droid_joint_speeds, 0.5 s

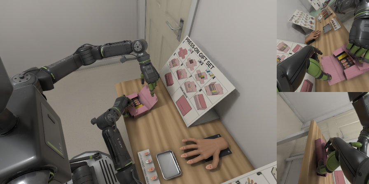R joints 44 12 -74 117 2 -69 16, 420 118 827, 59 4 -81, 36 88 30, 29, tips 16 16 107, 16 78 108, 6 44 74, -10 40 66, -21 39 59. L joints 78 34 -64 75 103 -81 -49, 541 125 918, 0 0 -100, -5 100 0, 57, tips 15 3 125, 15 -96 126, 6 -44 74, -10 -40 66, -21 -40 59. Torso joints 331. Base. Camera 265 -346 1548, 27 58 -77, 90 -44 -2

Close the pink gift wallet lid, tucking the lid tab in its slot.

[0.00, 0.00, 0.00, 0.00, 0.00, 0.00, 0.00, 0.70, 0.000, 0.000, 0.000, 0.000, 0.000, 0.000, 0.000, 0.000, 0.000, 0.000, 0.000, 0.000, 0.000, 0.000, 0.000, -0.04, -0.30, -0.01, -0.70, -0.06, 0.00, -0.47, 0.77, 0.002, -0.043, -0.018, 0.003, 0.046, -0.026, 0.000, 0.000, -0.005, 0.000, 0.002, -0.003, 0.000, 0.000, 0.000, 0.000, 0.000, 0.000, 0.000]
